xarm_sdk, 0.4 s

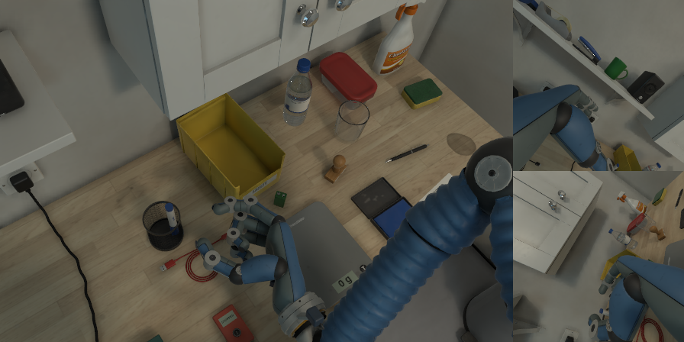R 701 -195 200, 81 59 1, 58 -80 -15, 36, tips 28 32 187, 28 118 189, 11 70 119, -18 64 106. L 658 211 383, 30 -90 -31, -95 -31 0, 154, tips 26 17 196, 37 -167 199, 7 -168 200, -22 -169 194. Camera 364 -16 1052, 39 -33 -86, -57 -82 5
right.set_servo_cartesian([701.1, -195.4, 200.3, -84.4, -81.5, -59.6])
right.set_gripper_position(200)
right.move_thumb(28.3, 31.9, 186.8)
right.move_index(28.1, 117.9, 188.8)
right.move_middle(10.9, 69.8, 119.2)
right.move_ring(-18.0, 64.5, 106.2)
left.set_servo_cartesian([657.6, 210.9, 382.9, -179.6, -72.0, -72.3])
left.set_gripper_position(850)
left.move_thumb(26.4, 17.3, 196.4)
left.move_index(37.1, -167.0, 198.5)
left.move_middle(7.0, -167.7, 199.6)
left.move_ring(-22.1, -168.6, 193.7)

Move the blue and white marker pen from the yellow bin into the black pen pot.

finish()
